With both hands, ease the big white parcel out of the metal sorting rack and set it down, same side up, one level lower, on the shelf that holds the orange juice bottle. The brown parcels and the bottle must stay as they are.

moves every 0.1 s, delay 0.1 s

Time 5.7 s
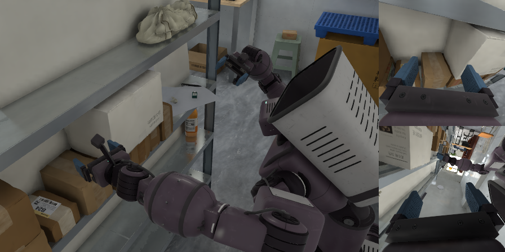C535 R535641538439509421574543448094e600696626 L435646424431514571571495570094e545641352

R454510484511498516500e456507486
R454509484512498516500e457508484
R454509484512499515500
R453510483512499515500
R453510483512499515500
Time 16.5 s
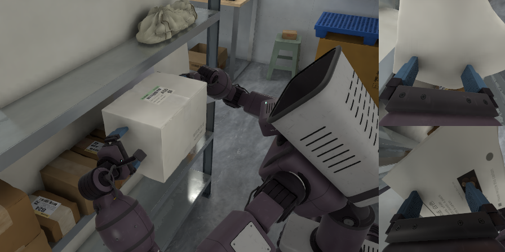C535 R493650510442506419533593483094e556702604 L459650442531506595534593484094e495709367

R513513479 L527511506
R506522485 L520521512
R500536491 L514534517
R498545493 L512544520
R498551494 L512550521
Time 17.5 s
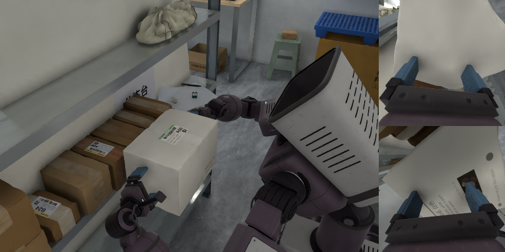C535 R503691512442506419533593483094e576723611 L468691444531506595533593484094e512740365

R496556492e511529491 L511555519
R496555491e510527490 L510555518
R495555490e507525490 L509555518
R495554490e504521490 L509554517500500500500
R493549491e499515491 L507550518
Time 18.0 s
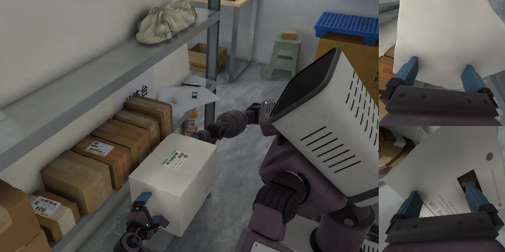C535 R504722514441506419533593483094e589733613 L470722446531506595533593483094e525754368

R491541491e492508493 L505542519
R489536492501500500500e492514490 L503537519
R485533494e498536479 L500534521
R482532497e505551469 L499531523
R479533500e502543469 L497530525
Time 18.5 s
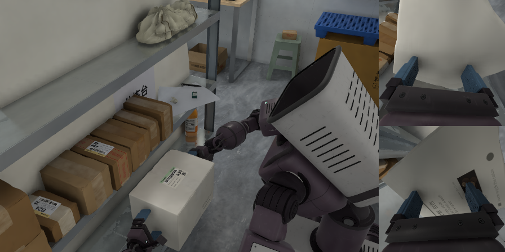C535 R502743515442506419533593484094e594740610 L467743448531505595533593484094e530761372

R473533501 L488531527
R466534504 L480532530
R460529506 L474528533
R458522507 L471522534
R457514507 L468515535
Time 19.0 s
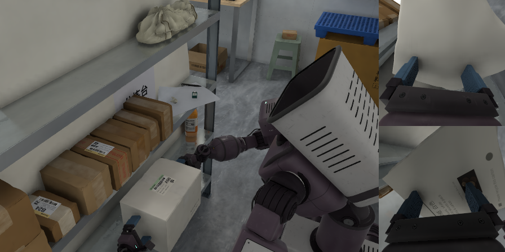C535 R487760524442506419533593483094e596760594 L454760456532506595533593483094e523764383

R456509507 L467510535
R456505506 L467506535
R456502506 L468504535
R457501505 L468502534500499500500
R460501503 L470502533
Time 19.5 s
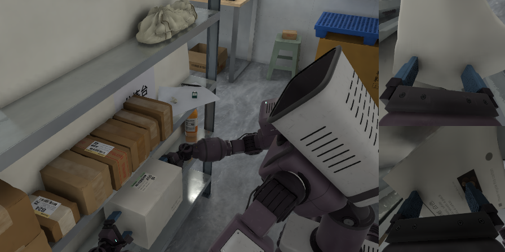C535 R467766535441506419533593483094e582761585 L434766467532506595533593483094e505759399

R467503499 L478504529
R475504495 L486506525
R484505490 L495508520
R490504487500500500500 L501507517
R493504486 L504505515500499500500
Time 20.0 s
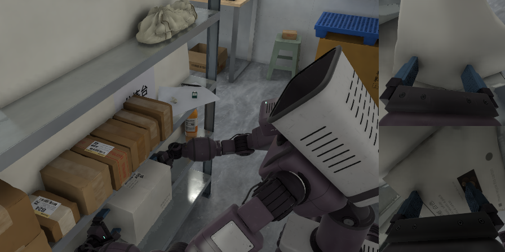C535 R456769540442506419533593483094e570758579 L423769472531506595533593483094e492750413

hold
hold
R496502491 L502502512
R498501495 L499501507
R501500501 L496501501
R505499507500501500500 L495500494
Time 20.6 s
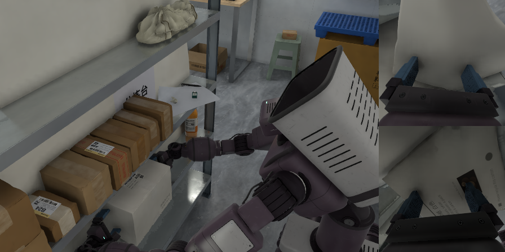C535 R456770540442506419534593483094e569757579 L423770472532506595533593483094e491749414

R511498510 L497499486
R518497507 L504497481
R529498499e530507516 L517498477
R538497492e538509519 L528498473
R544497485 L536497471
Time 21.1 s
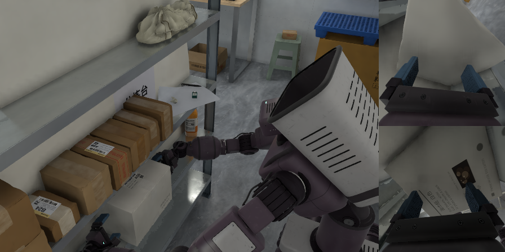C535 R464769542441507419534593483094e578760584 L425770465531507595533593483094e495751407

R545497481 L540496472e540521460
R545497480 L542496473e541518463
R545496480 L542497474e540514465
R543498479 L540498475e538510468
R538498480 L538497478
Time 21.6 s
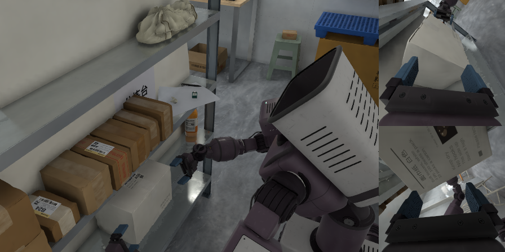C535 R488768533441507420534593483094e600763592 L446768450530507595533593483094e516762386

R530498485 L530498483
R520499490 L520499489
R510499495 L510500495
hold
L500500500
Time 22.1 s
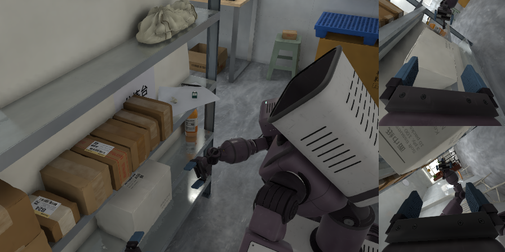C535 R503767526441506419533593483094e611764595 L460767443530506595533593483094e530764376

hold
hold
hold
hold
hold
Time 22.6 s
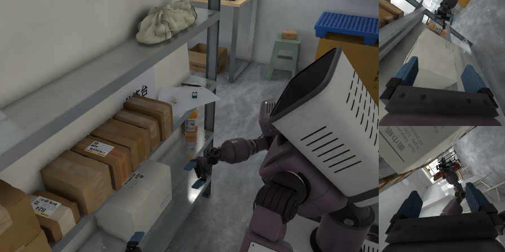C535 R503767526441506419534593483094e611764595 L460767443531506595533593483094e530764376

hold
hold
hold
hold
hold
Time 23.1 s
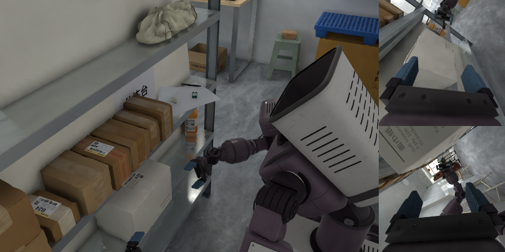C535 R503767526441506419534593483094e611764595 L460767443531506595533593483094e530764376

done
